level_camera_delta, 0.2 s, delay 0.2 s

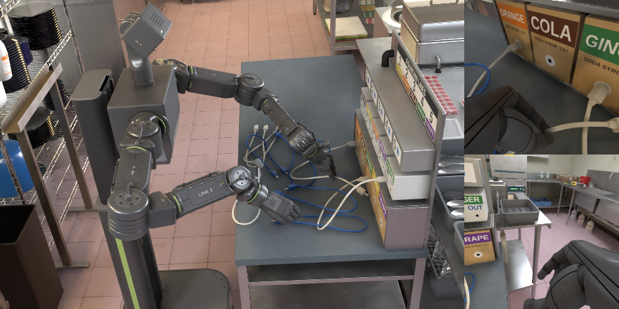R 78 967 1148, 37 82 44, 76 0 -65, 18, tips 12 18 105, 13 60 105, 6 37 62, -8 34 55, -18 33 50. L 251 1130 1515, 35 84 -42, -43 -26 -86, 0, tips 12 -33 105, 14 -45 106, 5 -36 59, -8 -34 52, -17 -33 47. Base. Camera 1178, -5 55 83, 100 9 0

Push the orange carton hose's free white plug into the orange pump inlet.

R500500500500500500499t500500500i500500500m500500500r500500500l500500500 L499496502500500500505t501506500i500493500m500500503r500500503l500500503 B500500500
